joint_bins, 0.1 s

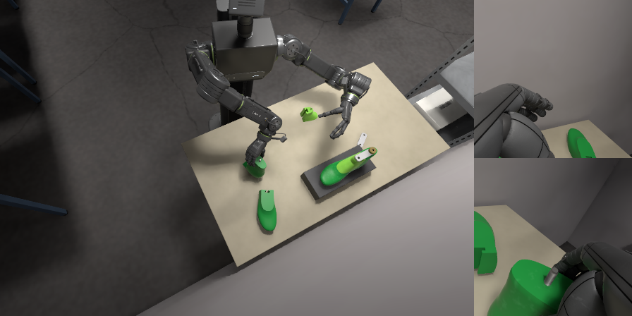R joints 118 -5 -129 96 81 -81 157, 535 0 117, 29 4 -96, 55 -83 13, 41, tips 12 11 104, 18 64 105, 2 64 105, -10 65 102, -23 59 92. L joints 29 57 8 118 86 -68 56, 496 261 322, 19 -82 -54, -98 -14 -13, 81, tips 13 10 103, 18 -89 104, 3 -89 105, -11 -90 102, -24 -88 86. Torso joints 706. Base. Camera 882 -177 1099, -36 8 -93, 15 99 3

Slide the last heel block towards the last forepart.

128 128 128 128 128 128 128 82 128 122 131 128 131 129 128 130 129 128 129 129 128 128 128 128 128 128 128 128 128 128 255 128 128 128 128 128 128 128 128 128 128 128 128 128 128 128 128 128 128 128
